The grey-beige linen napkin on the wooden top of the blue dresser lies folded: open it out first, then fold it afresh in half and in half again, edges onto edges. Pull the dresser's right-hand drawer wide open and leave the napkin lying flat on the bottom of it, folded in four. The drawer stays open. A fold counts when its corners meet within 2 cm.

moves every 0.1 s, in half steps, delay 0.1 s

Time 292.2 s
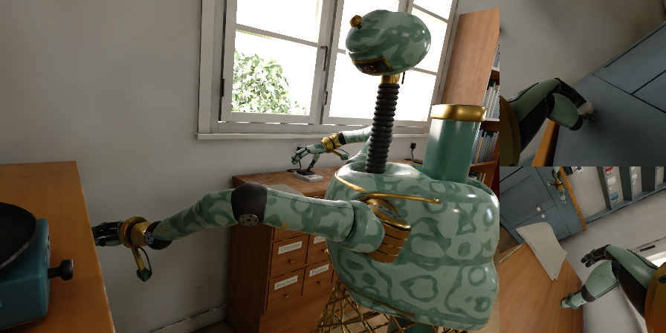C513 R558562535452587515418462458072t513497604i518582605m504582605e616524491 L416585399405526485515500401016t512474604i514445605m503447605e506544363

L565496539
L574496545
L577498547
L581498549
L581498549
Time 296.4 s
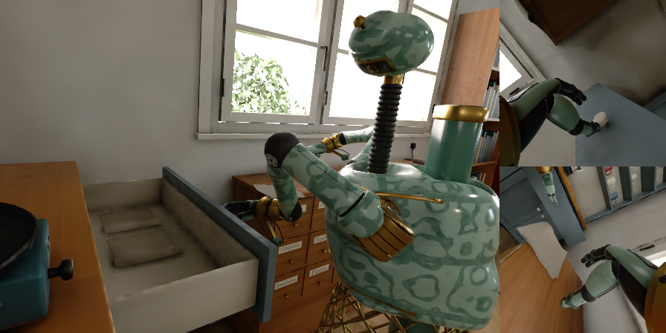C513 R559562536452586515418462458072t513497604i518582605m504582605e615524491 L488582440404526495505500400047t513490604i517431606m504431605e519525388

R501472498e497474505 L501472498e500474504
R501460498e497464505 L502460496e500462504
R502456496e497460505 L504458497e501460503
R502460496e497462505 L501462498e498464504
R501474498e497476505 L501474498e498476504
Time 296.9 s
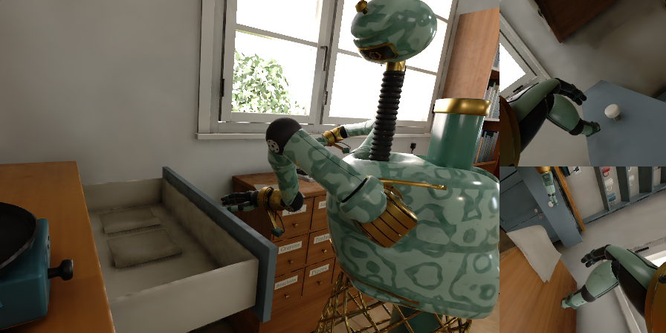C513 R559554536452586515418462458072t513497604i518582605m504582605e615516491 L488574440404526495505500400047t513490604i517431606m504431605e519517388

hold
hold
hold
hold
L499492530509506491500t500497500i500502500m500503500
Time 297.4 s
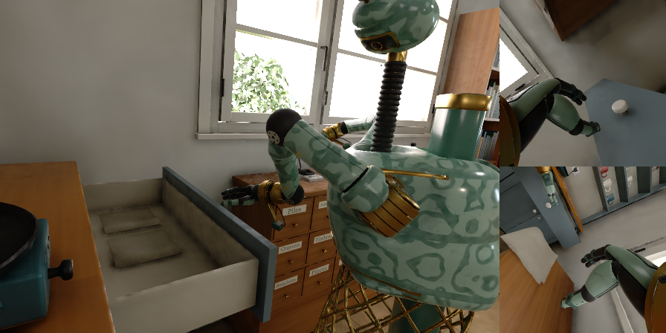C513 R559551536452586515418462458072t513497604i518582605m504582605e615513491 L488571441404526495505500400047t513490604i517431606m504431605e518514388

L499484564517510482500t500495500i500505500m500505500
L505484571520512476500t500495500m500505500
L513486568520514476500t500499500i500502500m500501500
L519486559520514476500t500492499i500505499m500503499
L524488553522512477500t500498500i500502500m500502500e491518505
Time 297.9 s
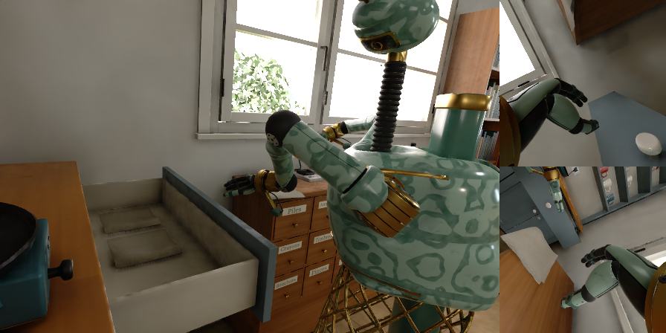C513 R559551536452586515418462458072t513497604i518582605m504582605e615513491 L489568456409541508498513401038t513486604i517435606m504436605e518515389

L528488548522512477500t500493499i500505499m500503499e490522507
L533488548522514477500t500501500i500499500m499500500e492520507
L536490546522514477500e495522511
L540492543520512476500t500503501e496524514
L543494540520512476500
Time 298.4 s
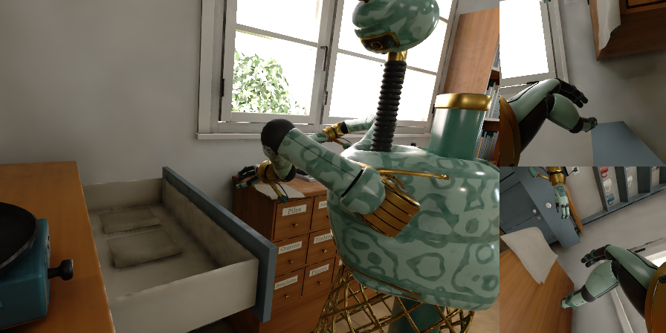C513 R559551536452586515418462458072t513497604i518582605m504582605e615513491 L498566471423557527492534406032t513482604i517438605m503438605e516519390

L546496535522512477500
L546498528522512477500m501500500
L544500523522512477500
L543502520522512477500
L545504521520514476500
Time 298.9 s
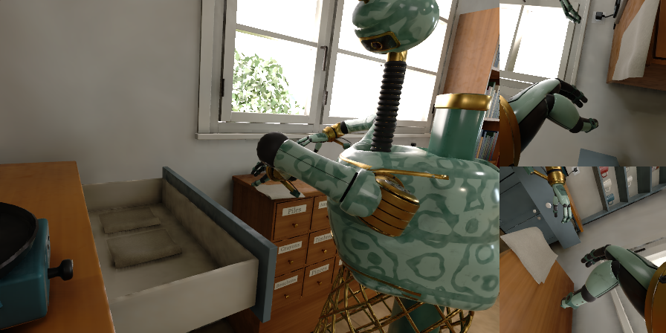C513 R559551536452586515418462458072t513497604i518582605m504582605e615513491 L510565481441566547492553416035t513484605i517437605m504437605e515527393

L546506519520512476500
L547508518522512477500
L546510515521512479500
L544512514519512478500e500560509
L551518513520512476500
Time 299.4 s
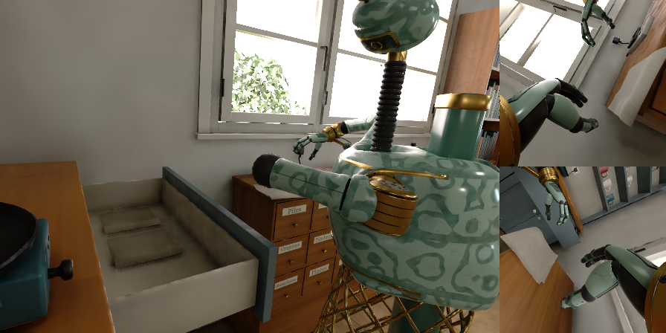C513 R559551536452586515418462458072t513497604i518582605m504582605e615513491 L524567488462566565497570428035t513484605i517437605m504437605e513539395

L557526511522512477500
L549532508521512479500
L539540503518510480500
R502500496 L524550496511508485500
L513554495505506494500
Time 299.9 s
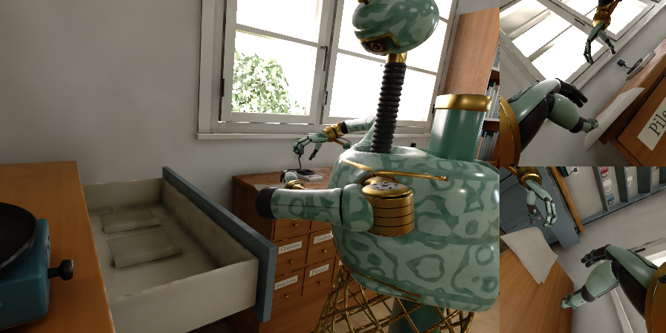C513 R559551536452586515418462458072t513497604i518582605m504582605e615513491 L537575492483558580507582443035t513484605i517437605m504437605e516558397

L506534496504502497500
hold
hold
hold
hold
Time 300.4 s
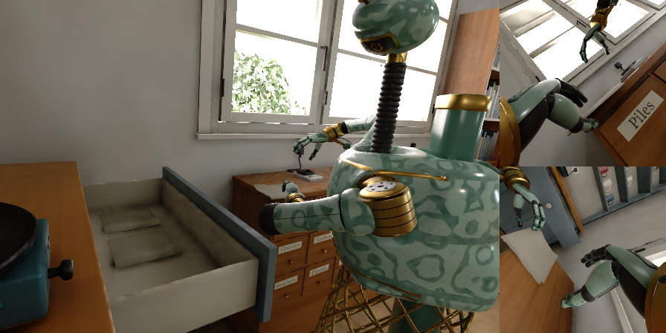C513 R559551536452586515418462458072t513497604i518582605m504582605e615513491 L539582491487556582508583445035t513484605i517437605m504437605e518565396

hold
L499500497
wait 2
L501498498
hold
L500500500
L500500515
L497500530
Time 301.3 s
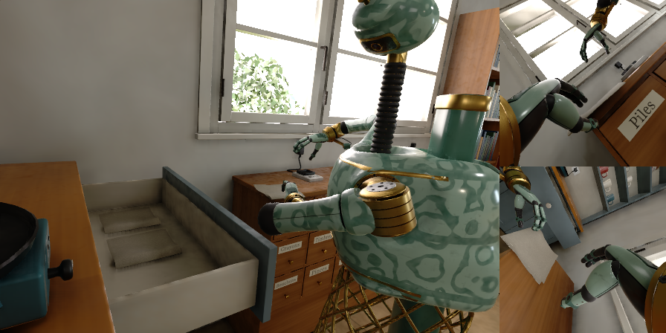C513 R559551536452586515418462458072t513497604i518582605m504582605e615513491 L539582491487556582508583445035t513484605i517437605m504437605e518564396

L498500528e521504521
L498498519e517504515
L499496513
L499494506
L502488501
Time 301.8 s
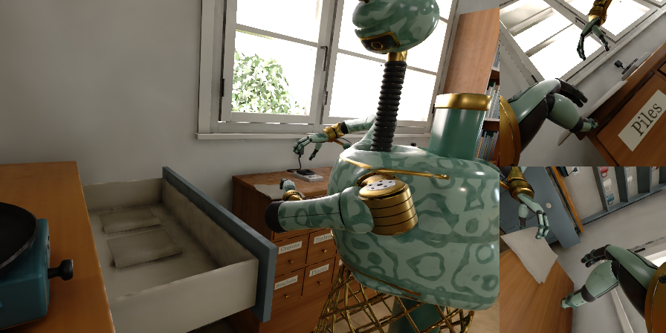C513 R559551536452586515418462458072t513497604i518582605m504582605e616513491 L538582498487556582509583445035t513484605i517437605m504437605e522565400

L501486498
L501490498
hold
hold
hold
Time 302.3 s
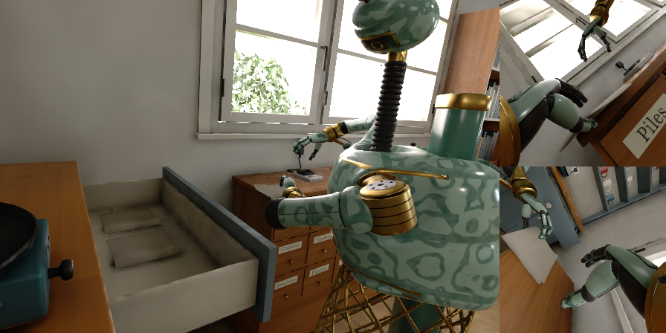C513 R559551536452586515418462458072t513497604i518582605m504582605e616513491 L538580499487556582508583445035t513484605i517437605m504437605e522563401

L503500495t500494499i500504500m500504500
hold
L503500495t500495500i500504500m500504500
L503502495t500496500i500504500m500504500
L503502495i500504500m500504500
L503500495t500496500i500504500m500504500
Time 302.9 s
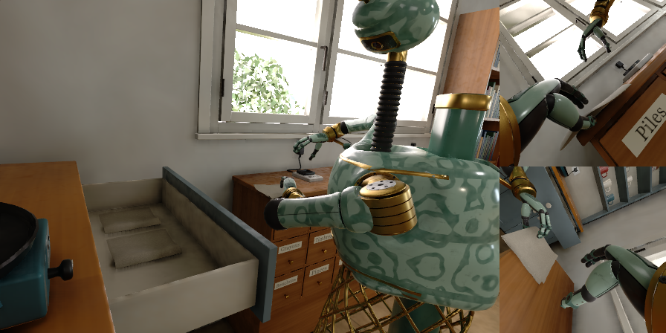C513 R559551536452586515418462458072t513497604i518582605m504582605e616513491 L538580498487556582508583445025t513479604i517442605m504442605e522563400

L503500493t500496500i500504500m500504500
Li500504500m500504500
L503502495t500496500i500504500m500504500
L503502495t500496500i500504500m500504500
L503502495t500496500i500505500m500504500
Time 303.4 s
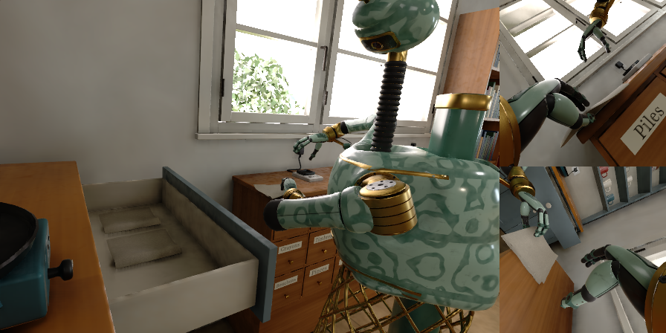C513 R559551536452586515418462458072t513497604i518582605m504582605e616513491 L538581497487556582509583445014t513474604i517448605m504448605e521564400

L503500495t500496500i500505500m499504500
L503500495t500496500i500505500m499505500
Lt500496500i500505500m500505500
Lt500496500i500505500m500505500
Lt500495500i500506499m500505500
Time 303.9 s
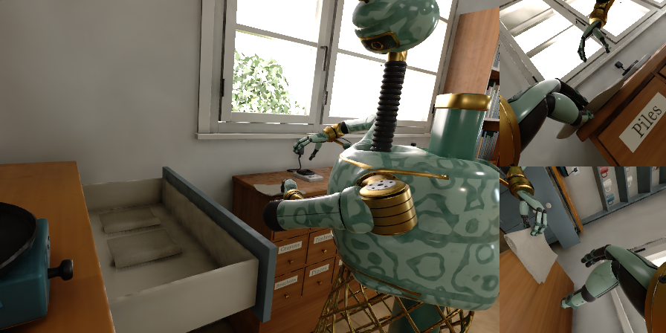C513 R559551536452586515418462458072t513497604i518582605m504582605e616513491 L539581497487556582508583445003t513469605i517453606m503454605e521564399

Lt500493499i500507498m500506499
Lt500497499i500507498m500507499
Lt500491497i500506498m501504498
Lt501484495i499510497m501506497
Lt502477492i499513495m501507496
Lm501508496
